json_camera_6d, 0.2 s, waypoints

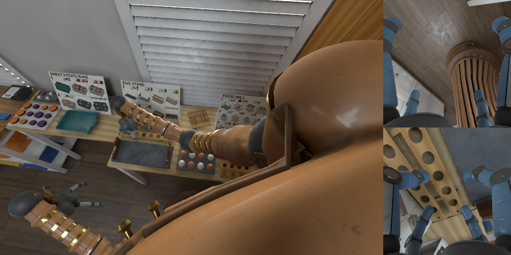R -365 20 992, 0 51 86, -98 19 -11, 90, tips 0 -55 179, 54 0 179, 0 55 179, -55 0 179. L -570 405 757, 0 50 86, -7 -86 50, 195, tips 0 110 179, 110 0 179, 0 -110 179, -110 0 179. Base. Camera 991, 0 -50 -86
{"right": {"position": [-0.365, 0.020, 0.992], "rotation": [0.219, 0.842, -0.494, -0.976, 0.190, -0.109], "gripper": 0.090, "thumb": [0.000, -0.055, 0.179], "index": [0.054, 0.000, 0.179], "middle": [0.000, 0.055, 0.179], "ring": [-0.055, 0.000, 0.179]}, "left": {"position": [-0.570, 0.405, 0.757], "rotation": [-0.998, 0.059, -0.032, -0.068, -0.863, 0.501], "gripper": 0.195, "thumb": [0.000, 0.110, 0.179], "index": [0.110, 0.000, 0.179], "middle": [0.000, -0.110, 0.179], "ring": [-0.110, 0.000, 0.179]}, "base": [0.000, 0.000, 0.000]}

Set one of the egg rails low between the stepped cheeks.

{"right": {"position": [-0.348, 0.019, 1.004], "rotation": [0.479, 0.757, -0.445, -0.878, 0.416, -0.239], "gripper": 0.090, "thumb": [0.000, -0.055, 0.179], "index": [0.055, 0.000, 0.179], "middle": [0.000, 0.055, 0.179], "ring": [-0.055, 0.000, 0.179]}, "left": {"position": [-0.570, 0.405, 0.757], "rotation": [-0.998, 0.059, -0.033, -0.067, -0.862, 0.502], "gripper": 0.195, "thumb": [0.000, 0.110, 0.179], "index": [0.110, 0.000, 0.179], "middle": [0.000, -0.110, 0.179], "ring": [-0.110, 0.000, 0.179]}, "base": [0.000, 0.000, 0.000]}
